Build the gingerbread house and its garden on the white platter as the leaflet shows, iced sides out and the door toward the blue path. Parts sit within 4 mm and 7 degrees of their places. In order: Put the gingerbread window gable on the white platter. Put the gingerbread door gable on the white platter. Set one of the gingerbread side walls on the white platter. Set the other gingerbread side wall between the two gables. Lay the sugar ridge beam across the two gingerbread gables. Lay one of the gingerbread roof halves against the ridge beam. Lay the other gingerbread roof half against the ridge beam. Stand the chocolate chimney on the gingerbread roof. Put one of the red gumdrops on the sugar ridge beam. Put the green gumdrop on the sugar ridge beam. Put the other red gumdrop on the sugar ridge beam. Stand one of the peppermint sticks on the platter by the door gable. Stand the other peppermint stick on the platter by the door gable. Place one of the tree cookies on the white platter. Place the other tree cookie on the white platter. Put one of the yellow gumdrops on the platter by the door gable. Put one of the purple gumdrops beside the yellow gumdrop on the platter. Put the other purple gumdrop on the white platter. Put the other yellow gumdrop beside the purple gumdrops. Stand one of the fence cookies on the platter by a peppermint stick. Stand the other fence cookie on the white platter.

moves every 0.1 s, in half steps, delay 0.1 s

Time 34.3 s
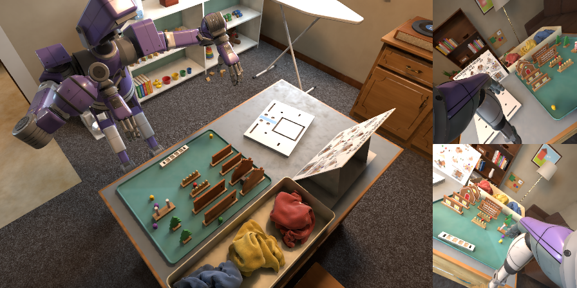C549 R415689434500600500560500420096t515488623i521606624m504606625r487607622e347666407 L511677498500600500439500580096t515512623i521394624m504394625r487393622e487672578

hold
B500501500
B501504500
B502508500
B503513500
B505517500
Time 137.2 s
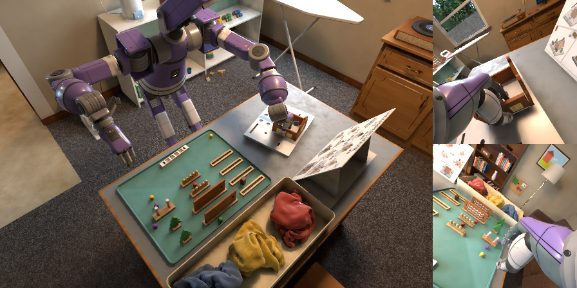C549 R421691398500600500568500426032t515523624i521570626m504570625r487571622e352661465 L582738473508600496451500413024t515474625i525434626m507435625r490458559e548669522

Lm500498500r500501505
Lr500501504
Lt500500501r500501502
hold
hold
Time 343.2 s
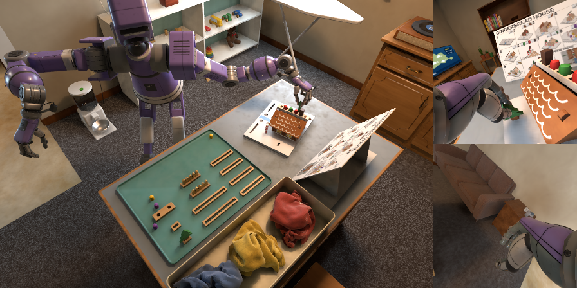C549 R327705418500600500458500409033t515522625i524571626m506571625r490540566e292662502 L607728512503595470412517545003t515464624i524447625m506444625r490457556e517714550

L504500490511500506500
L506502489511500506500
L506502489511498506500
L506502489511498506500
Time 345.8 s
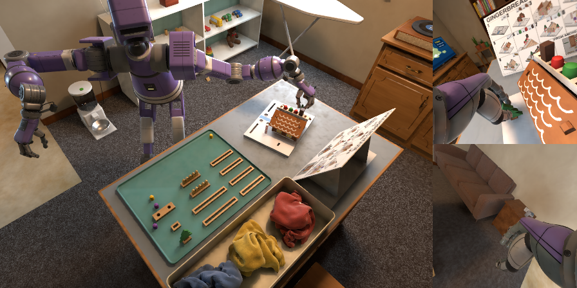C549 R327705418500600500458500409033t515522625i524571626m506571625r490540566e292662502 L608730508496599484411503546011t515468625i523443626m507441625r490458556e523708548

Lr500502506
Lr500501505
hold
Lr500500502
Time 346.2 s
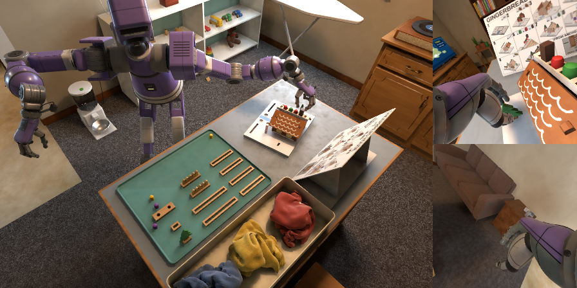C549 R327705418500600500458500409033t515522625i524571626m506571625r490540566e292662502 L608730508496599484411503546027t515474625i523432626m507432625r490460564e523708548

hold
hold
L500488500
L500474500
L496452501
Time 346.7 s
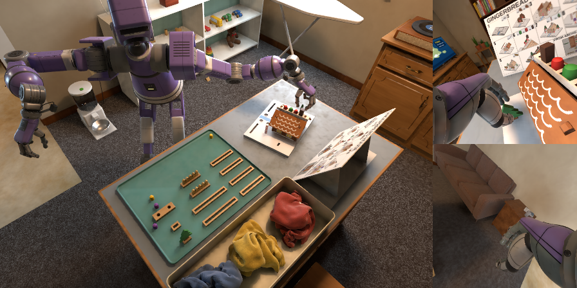C549 R327705418500600500458500409033t515522625i524571626m506571625r490540566e292662502 L608729508496599485411503546028t515475625i523432626m507432625r490460566e523708548

L485438506
L454446519
L422468532
L405480535
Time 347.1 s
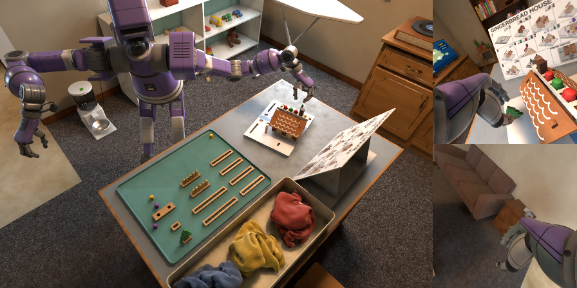C549 R327705418500600500458500409033t515522625i524571626m506571625r490540566e292662502 L602718511496599485411504546028t515475625i523432626m507432625r490460566e523706551

L400484528500502502500
L404490507497508504500
L403494484497512504500
L406494465497514504500
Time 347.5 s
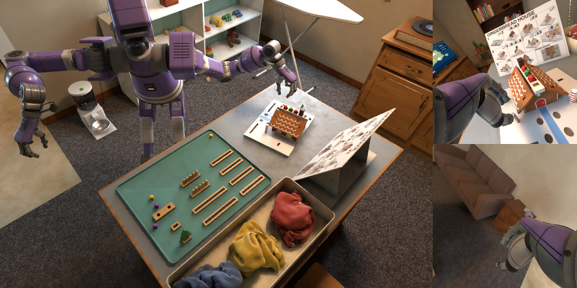C549 R327705418500600500458500409033t515522625i524571626m506571625r490540566e292662502 L581715515496599484413504548028t515475625i523432626m507432625r490460566e511713559

L408496453497514506500
L418500442497516506500
L426504429497516506500e489506504
L441510415497514504500
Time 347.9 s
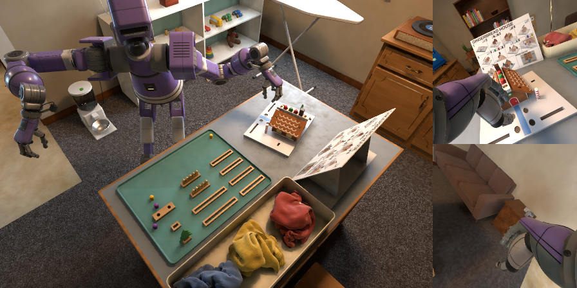C549 R327705418500600500458500409033t515522625i524571626m506571625r490540566e292662502 L564714506493598483417503556028t515475625i523432626m507432625r490460566e504718559

L452514407497510504500
L461512401495510503500
L467512401495510503500
L471512404498508502500
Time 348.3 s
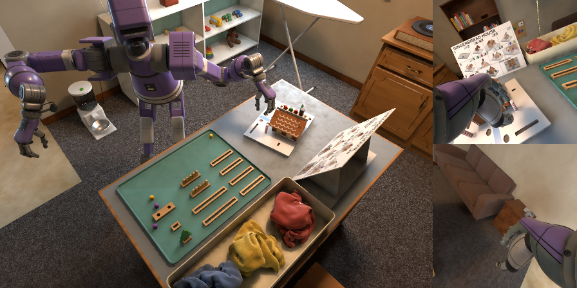C549 R327705418500600500458500409033t515522625i524571626m506571625r490540566e292662502 L553717484489598482423502563028t515475625i523432626m507432625r490460566e507719556

L471514404498508502500
L471514404498508502500
L471516402498508502500
L469514402496508501500
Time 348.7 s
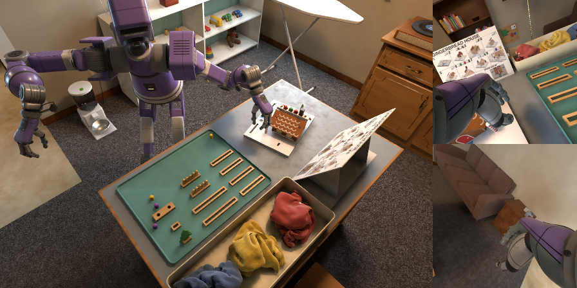C549 R327705418500600500458500409033t515522625i524571626m506571625r490540566e292662502 L546720464486597482427502568028t515475625i523432626m507432625r490460566e514718547

L467512401496508501500
L465510403498508502500
L463510405498508500500
L459508406498506500500
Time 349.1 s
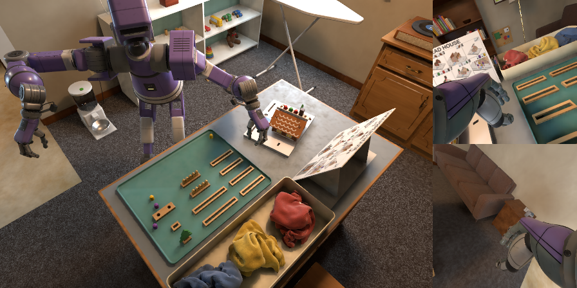C549 R327705418500600500458500409033t515522625i524571626m506571625r490540566e292662502 L539722443484597482431502572028t515475625i523432626m507432625r490460566e522716535

L454502407496504501500
L450498411496504501500
L447496412
L445496414
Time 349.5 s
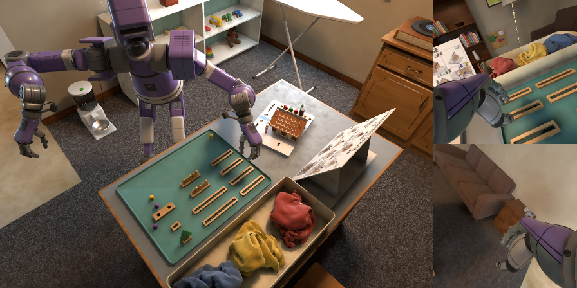C549 R327705418500600500458500409033t515522625i524571626m506571625r490540566e292662502 L529723423483597481433503574028t515475625i523432626m507432625r490460566e528712520

L441496415
L437494417498502502500
L435492416
L435492416
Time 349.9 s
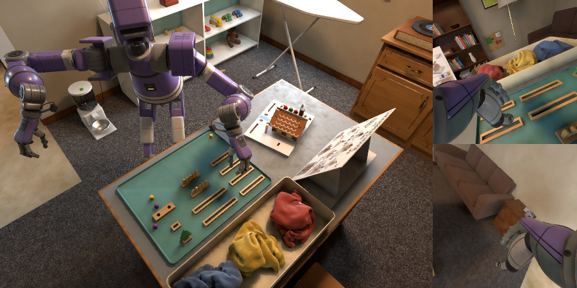C549 R327705418500600500458500409033t515522625i524571626m506571625r490540566e292662502 L516722406483597481434503575028t515475625i523432626m507432625r490460566e529709501

L435492414
L437492413
L439490415
L437490417
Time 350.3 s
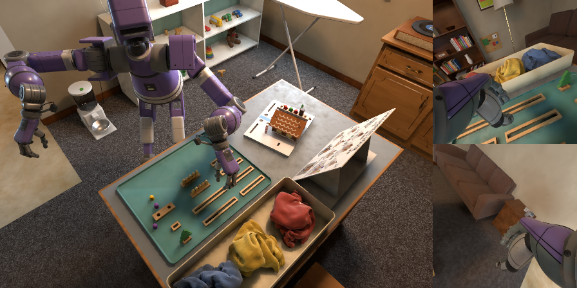C549 R327705418500600500458500409033t515522625i524571626m506571625r490540566e292662502 L503720387483597481434503575028t515475625i523432626m507432625r490460566e519710481

L434492418
L435494416e425486425
L433492414
L435490414
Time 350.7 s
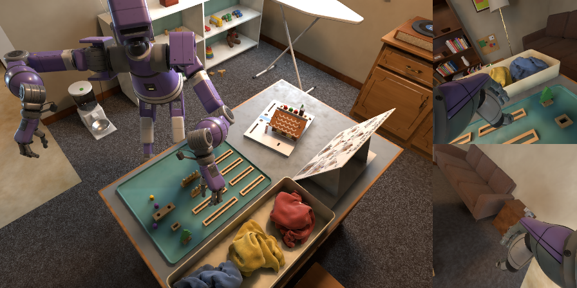C549 R327704418500600500458500409033t515522625i524571626m506571625r490540566e292662502 L489718369482597481434502575028t515475625i523432626m507432625r490460566e505708463

L440490419
L443498426
L448510433
L459522451
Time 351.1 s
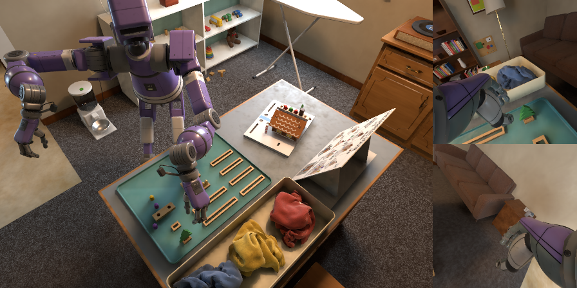C549 R327705418500600500458500409033t515522625i524571626m506571625r490540566e292662502 L477717353483597481434503575028t515475625i523432626m507432625r490460566e490699450

L469528465
L483526479
L492518489500500500500
L497508495
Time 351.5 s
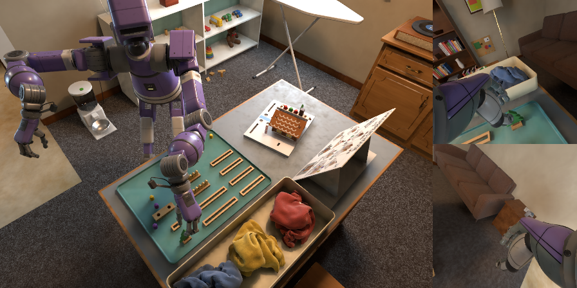C549 R327705418500600500458500409033t515522625i524571626m506571625r490540566e292662502 L472722346483597481434503575028t515475625i523432626m507432625r490460566e481695446

hold
hold
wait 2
L500504500
L500510500
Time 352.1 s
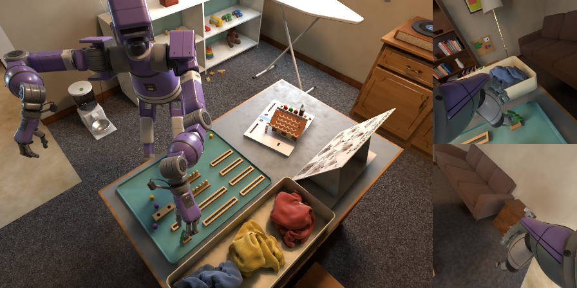C549 R327705418500600500458500409033t515522625i524571626m506571625r490540566e292662502 L471723346483597481434503575028t515475625i523432626m507432625r490460566e480695445

L502518502
L502522502
L502524502
L500524500498500502500
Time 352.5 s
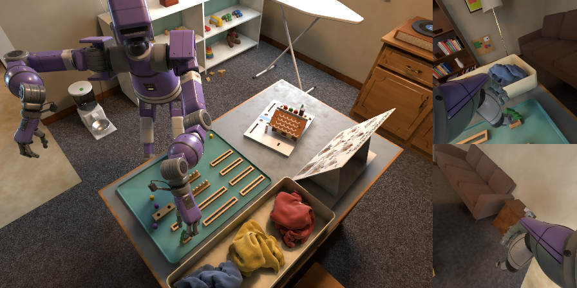C549 R327705418500600500458500409033t515522625i524571626m506571625r490540566e292662502 L471726346483597481434503575028t515475625i523432626m507432625r490460566e480697446

L500522500
L500518500
L500512500
L500506500
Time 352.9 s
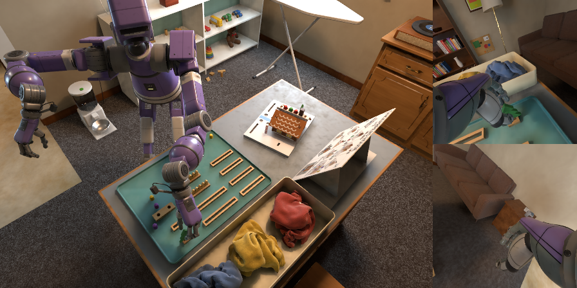C549 R327705418500600500458500409033t515522625i524571626m506571625r490540566e292662502 L471731346482596480434503575028t515475625i523432626m507432625r490460566e480699447

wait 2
L500500500
hold
Lt500496500i500504500m499502501
Lt500494500i500507500m499504501
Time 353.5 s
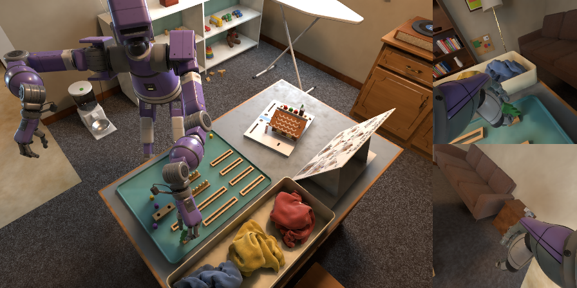C549 R327705418500600500458500409033t515522625i524571626m506571625r490540566e292662502 L471731346482596480434503575028t515475625i523432626m507432625r490460566e480699447

Lt500494500m500505500
Lt500495500i500507500m500506500
Lt500495500i500507500m500506500
Lt500495500i500507500m500506500
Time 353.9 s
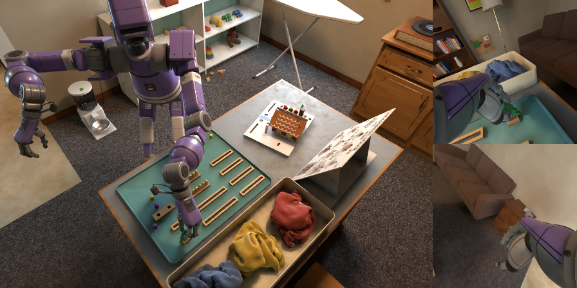C549 R327705418500600500458500409033t515522625i524571626m506571625r490540566e292662502 L471731346482596480434503575014t515468625i523440626m506438626r490460566e480699447

Lt500495499i500507499m500506499
Lt500494499i500506499m500506499
Lt500499499i500502499m500506499
Lt500493498i499504499m500502499
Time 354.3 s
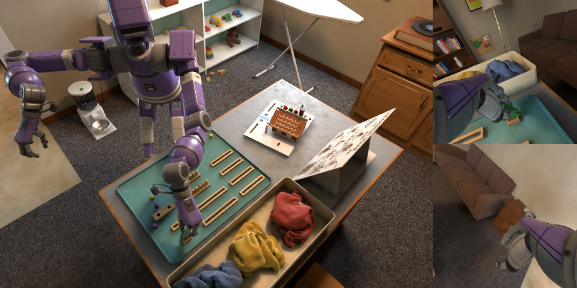C549 R327705418500600500458500409033t515522625i524571626m506571625r490540566e292662502 L471731346482596480434503575005t515465625i524446626m506444626r490460566e480699447

Lt501487496i498506498m500503498r500500498
Lt502481494i498508497m499505497r500500497
Lt502483494i498509496m499506496
Lt502483494i498510496m499508496r500500497
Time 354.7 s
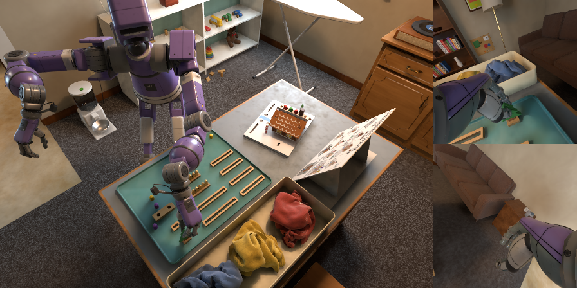C549 R327705418500600500458500409033t515522625i524571626m506571625r490540566e292662502 L471731346482596480434503575003t515463624i524446626m506444625r490460563e480699447

L500492500r500500497
L500482500
L502462502m500507497r500500497
L505450507
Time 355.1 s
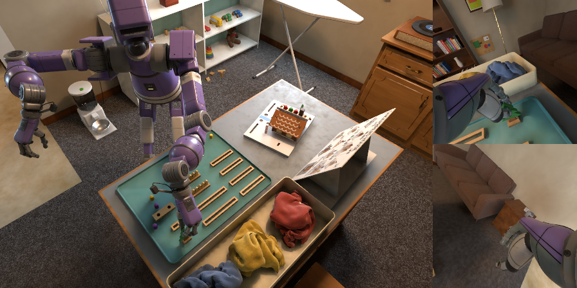C549 R327705418500600500458500409033t515522625i524571626m506571625r490540566e292662502 L471729346482596480434503575003t515463624i524446626m506445625r490460560e481699447

L520446524r500499497
L538454543
L554472555
L563488563r500499499e568528542
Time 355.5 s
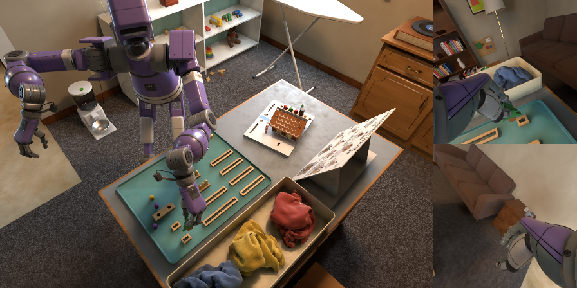C549 R327705418500600500458500409033t515522625i524571626m506571625r490540566e292662502 L477718352482596480434504575003t515463624i524446626m507444625r490459557e486699449

L568498568
L570498570
L570500568r499499499
L570500568502498498500
